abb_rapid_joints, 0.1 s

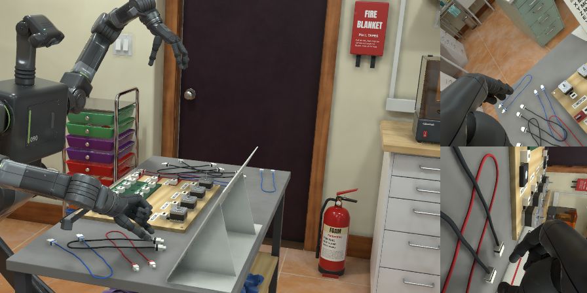R joints 87 53 -86 62 -37 56 43, 648 -300 902, 72 24 -65, -32 95 0, 16, tips 15 25 124, 15 69 125, 7 43 74, -10 41 66, -21 39 60. L joints 4 137 39 99 124 -76 35, 404 266 1262, 0 0 -100, -100 0 0, 96, tips 15 12 123, 21 -106 124, 4 -106 125, -13 -107 122, -28 -104 102. Torso joints 230. Base. Camera 1297 -1539 1498, -34 91 -25, 93 37 5
T_ROB_R: MoveAbsJ [86.6,52.8,-86.4,62.3,-37.1,56.3,42.5], vmax, fine, tool0;
T_ROB_R: g_MoveTo 16.2;
T_ROB_R: Set_thumb [15.0,24.8,124.3];
T_ROB_R: Set_index [15.4,68.7,125.1];
T_ROB_R: Set_middle [6.6,43.4,73.7];
T_ROB_R: Set_ring [-9.9,40.6,66.2];
T_ROB_R: Set_little [-21.5,38.9,59.5];
T_ROB_L: MoveAbsJ [4.0,136.7,39.1,98.7,123.6,-76.5,35.1], vmax, fine, tool0;
T_ROB_L: g_MoveTo 96.0;
T_ROB_L: Set_thumb [15.0,12.0,123.1];
T_ROB_L: Set_index [21.1,-105.6,124.2];
T_ROB_L: Set_middle [4.0,-106.2,125.3];
T_ROB_L: Set_ring [-12.6,-106.9,121.5];
T_ROB_L: Set_little [-28.2,-104.4,102.2];
Set_torso [230.0];
Set_base [0.0,0.0,0.0];

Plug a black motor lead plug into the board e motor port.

T_ROB_R: MoveAbsJ [84.7,46.1,-84.8,49.8,-35.4,64.3,34.7], vmax, fine, tool0;
T_ROB_R: g_MoveTo 16.5;
T_ROB_R: Set_thumb [15.0,24.5,123.9];
T_ROB_R: Set_index [15.2,68.7,125.1];
T_ROB_R: Set_middle [6.6,43.4,73.8];
T_ROB_R: Set_ring [-9.9,40.6,66.4];
T_ROB_R: Set_little [-21.2,38.8,59.4];
Set_base [-0.1,0.0,0.0];
